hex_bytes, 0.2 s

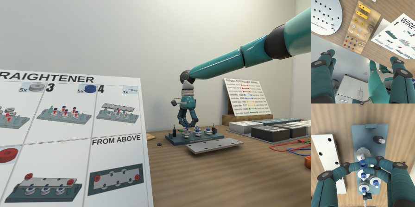R 152 131 495, 1 100 1, -33 -1 94, 6, tips 0 -14 129, 12 11 131, -12 7 130. L -464 -176 7, 0 100 0, 75 0 66, 126, tips 0 75 145, 12 -74 147, -12 -74 147. Base. Head -41 2. Camera 201, 0 4 100, 100 0 0

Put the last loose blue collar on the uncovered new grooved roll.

8217FE829800800800FFF800800800800800800800800800800800800800800800000800800800800800800800800800800800800800800
